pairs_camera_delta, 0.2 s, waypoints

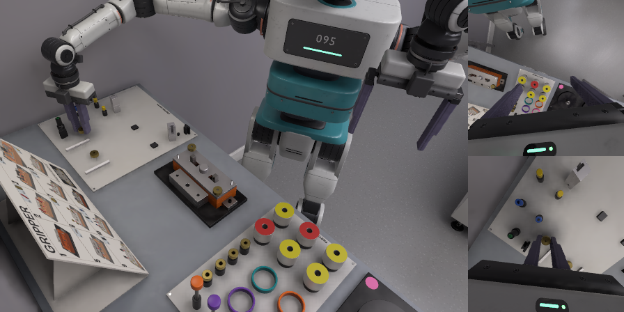R -474 -87 1067, -8 70 71, 97 22 -11, 23. L 313 -45 700, -8 70 71, 95 26 -15, 128. Base. Camera 1613, 8 -70 -71

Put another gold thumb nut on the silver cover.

R: position x=+36 y=+1 z=-20 rotation rx=+1.0 ry=-9.2 rz=-9.3 grip=-23 | L: position x=+1 y=+0 z=+0 | base forward=+0 left=+0 turn_left=+0.0
